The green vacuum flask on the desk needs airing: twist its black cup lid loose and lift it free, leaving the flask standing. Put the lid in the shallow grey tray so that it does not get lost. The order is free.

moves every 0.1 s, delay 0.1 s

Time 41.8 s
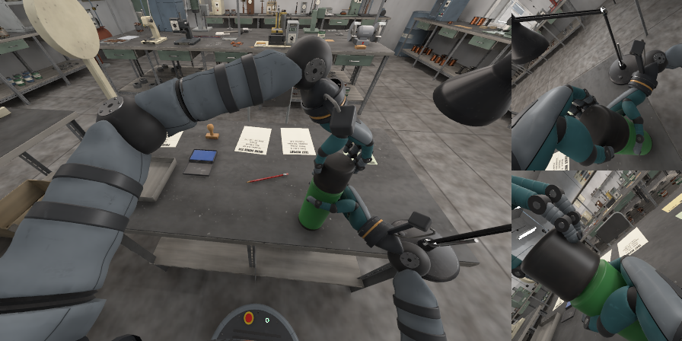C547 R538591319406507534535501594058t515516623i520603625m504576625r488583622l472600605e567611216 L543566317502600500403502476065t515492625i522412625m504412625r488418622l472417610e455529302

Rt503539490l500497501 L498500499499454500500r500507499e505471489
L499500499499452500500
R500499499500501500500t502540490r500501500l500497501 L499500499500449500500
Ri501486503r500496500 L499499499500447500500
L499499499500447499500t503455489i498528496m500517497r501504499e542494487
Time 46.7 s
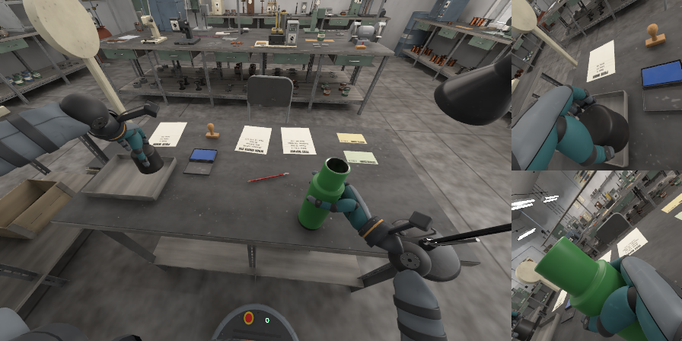C547 R538590320407508535535501594058t516514623i521600626m504575625r488586621l472598606e568611217 L408589350501600502544501410064t515492625i521413625m504413625r488420622l472417609e393542265

Rt501541489m500494498r500502500l500498501 L462537510501497500500
L474540507501497501500r501503500
L485537504e504505509
Rr500498500l500499501 L493527502
L498516500
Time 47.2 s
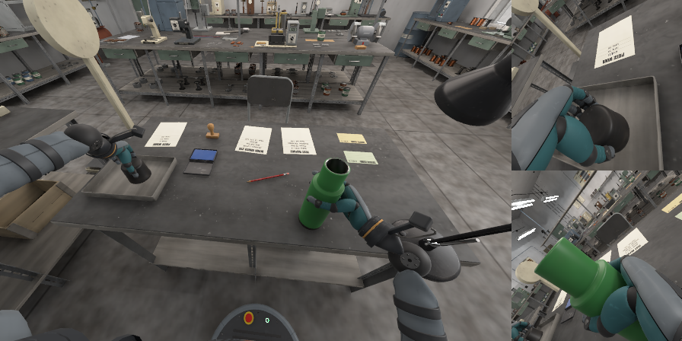C547 R539590319407508535535500594058t514515623i521601626m504576625r488587621l472599605e568611216 L392610354500600501548501412064t516492625i521413625m503413625r488420622l472417609e394546268

L500507499
Rt503539490m500493498r500502500l500501500
hold
hold
Rt504539490i499486503r500498500l499497501
hold
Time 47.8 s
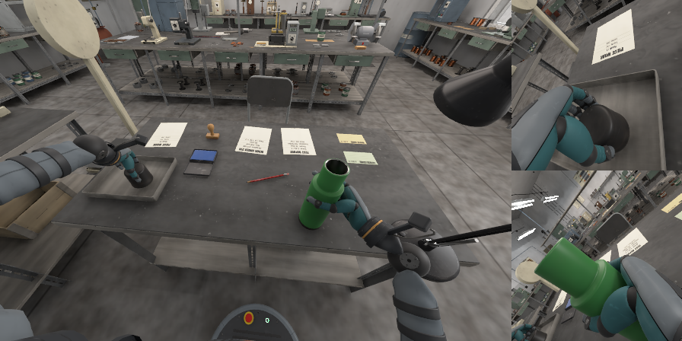C547 R539590320407507535535501594058t514516623i522601626m504576625r488587621l473601604e568611216 L391613354500600502548502412064t516492625i521413625m503413625r488420622l472417609e394547268

L503499499
Rr500502500l500497502 L504498500
hold
Lt501455489m502516497
Rr500498500l499499500
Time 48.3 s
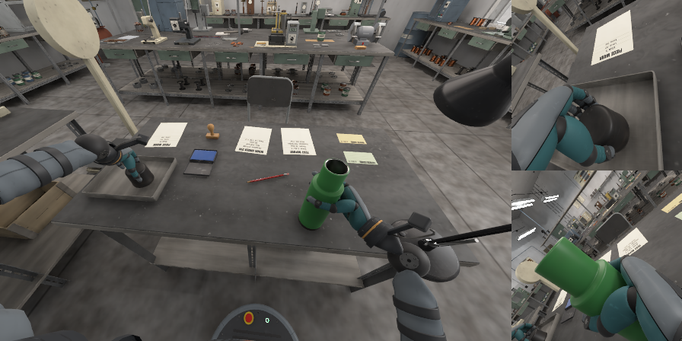C547 R539590319407507535535501594058t515516623i521602626m504576625r488587621l473599605e568611216 L392613354500600502548502412064t516492625i521413625m504413625r488420622l472417609e394547268

hold
Rt502526495i500491502m500495498 L501500498
Rt501506500i500498501m500499500r500501500l500501500 L501502498
Rt500499500i499500500m500501500r500503500l501500500 L501504498
Rt500499500i500501500r500504500l501500500 L501504499
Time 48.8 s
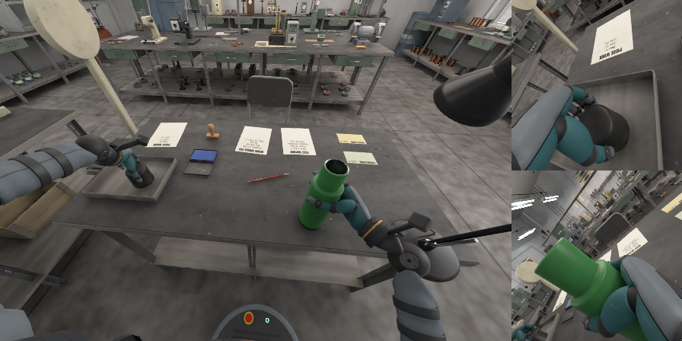C547 R539590320407507535535501593062t514513623i521603625m504577625r488587621l472599605e568611216 L392614354500600502548502412064t516492625i521413625m504413625r488420622l472417609e394547268

Rt501500500m500502500r500504500l500501499 L501504499
Rt501500500m500503500r500504500l500503499 L501504498
Rt501493501m500509500r500507500l500504498 L501504498
Rt501482501i500501500m500520500r500511500 L501499499
Rt502477500m500523500r500511500l500503499
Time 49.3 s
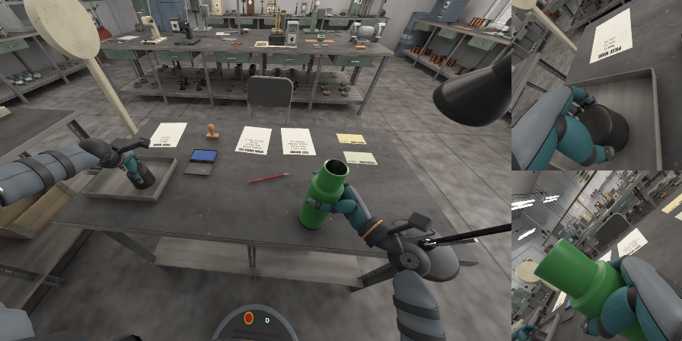C547 R539590320407508535535500594077t515504624i521604625m504587626r488596622l473602603e568611217 L392615354500600502548502412064t515492625i521413625m504413625r488420622l472417609e394547269

Rt501480497i500502499m500519499r500508500
Rt500492498i500502499r500507500 L501499498
Rt499500500
hold
R502500498l499502499 Lt500472496i499517499m500510499r501503500
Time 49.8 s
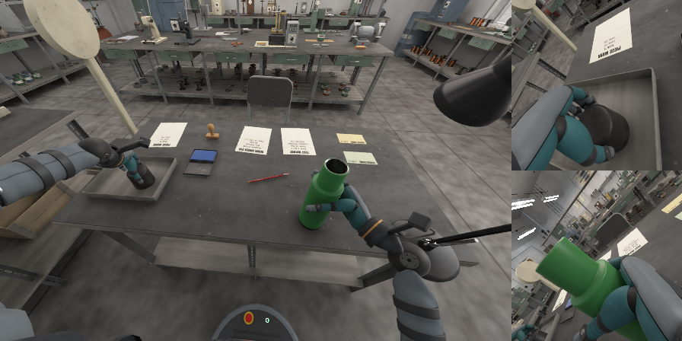C547 R539590320407508535535500594096t515487623i521606624m504606625r487607622l473603603e568611217 L392615354500600502548502412064t515492625i521413625m504413625r488420622l472417609e394547269

R506499497i500499500 Lt500495500i500503500m500502500r500501500
R512499495l499502499 L501498498t500501500i500499500m500499500r500499500l500499500
R519500492 Lt500501500i500498500m500498500r500498500l500498500
R525500490 L501497499t500501500i500498500m500498500r500497500l500497500
R529500488l500499500 Lt500501500i500498500m500497500r500497500
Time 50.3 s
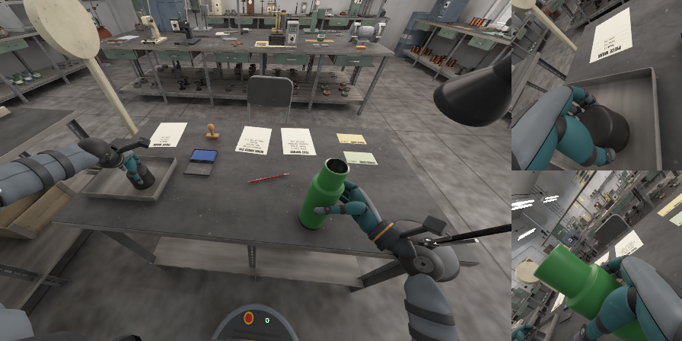C547 R546590317407508535535500594096t515488623i521605624m504606625r488607622l472605602e571609214 L392615354500600502548502412070t515496625i521410625m504410625r488418622l472415609e394547268

R531499486 L501495499t500507499i500493500m500493500r500490500l500492498
R530497483 L501489499t500511499i500488500m500488500r500485500l500488496
R528496481l500501500 L501479499t500514499i500486499m500486500r500483500l500485494
R527495481 L501466499t500512499r500485500l500488494
R525496483 L501456499t500506499
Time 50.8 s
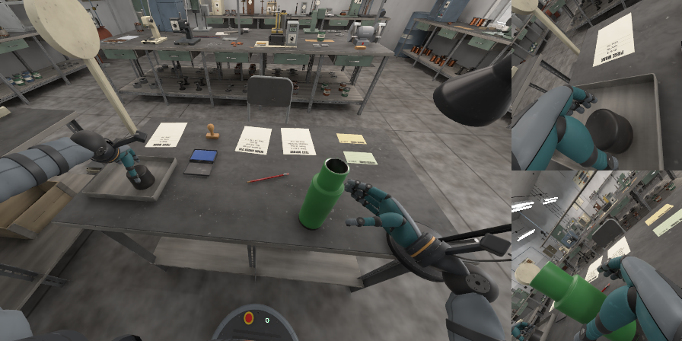C547 R562588308407508535536501593096t515488623i521605624m504606625r488607622l472605602e575606208 L392606354500600502548502412096t515511623i521395624m504395625r487398622l472399604e394546267

R519497487 L501454498r500495499
R512498492 L501458498
L500469499l500499500
R501500498 L500481500
hold
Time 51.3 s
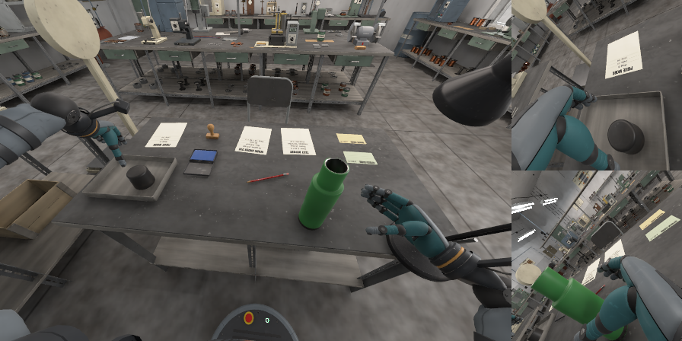C547 R568588305407508535535501594096t515488623i521605624m504606625r488607622l472605602e576605206 L392587354500600502548502412096t515512623i521395625m504394625r487393621l472395602e393542266

L501498499
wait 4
R502501499 L500500499
hold
hold
hold
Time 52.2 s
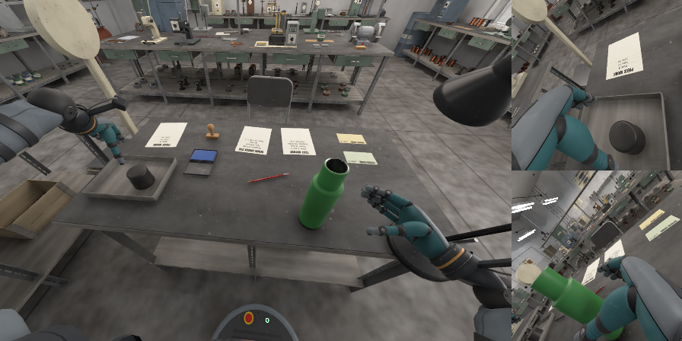C547 R568588304407508535535500594096t515488623i521605624m504606625r488607622l472605602e576605206 L392587354500600502548502412096t515512623i521395625m504394625r487393621l472395602e393542266

hold
hold
hold
hold
hold
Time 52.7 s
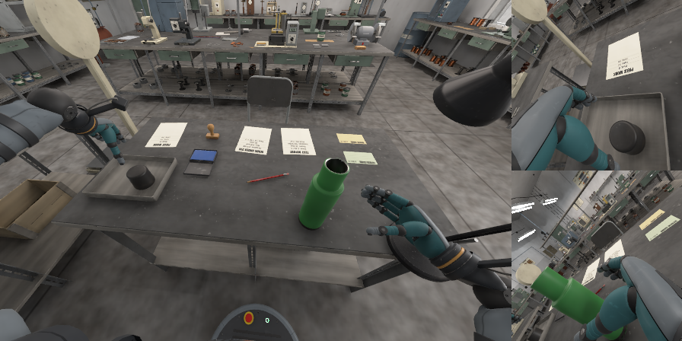C547 R568588305407508535535500594096t515488623i521605624m504606625r488607622l472605602e576605206 L392587354500600502548502412096t515512623i521395625m504394625r487393621l472395602e393542266

hold
hold
hold
hold
hold
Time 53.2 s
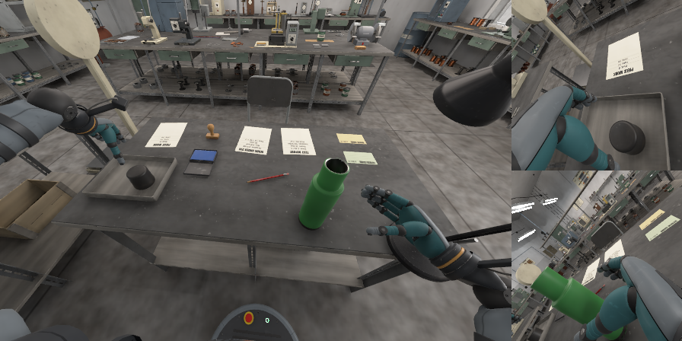C547 R568588305407508535535500594096t515488623i521605624m504606625r488607622l472605602e576605206 L392587354500600502548502412096t515512623i521395625m504394625r487393621l472395602e393542266

done
